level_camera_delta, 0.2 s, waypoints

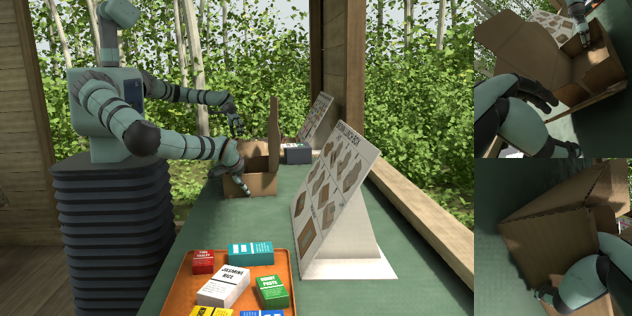R 13 416 1229, 44 90 -5, 0 5 100, 3, tips 12 25 103, 17 40 103, 4 41 104. L -18 293 1640, 12 96 -24, -43 26 86, 50, tips 13 -8 104, 18 -71 105, 3 -71 105. Base. Camera 434, -1 24 97, 100 6 0

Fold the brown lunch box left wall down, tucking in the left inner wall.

R500507501499501500497t505532484i499480488m501488493 L500510510499499500500i500500500 B500500500
